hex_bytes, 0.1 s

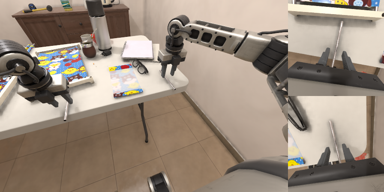R 117 328 469, -3 100 6, 94 0 33, 39. L -307 327 285, -7 97 23, 95 0 32, 40. Camera 365, 0 72 70, 100 0 0

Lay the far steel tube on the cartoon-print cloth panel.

80A8028457FE80081BA4F7FB804838800800800A3B
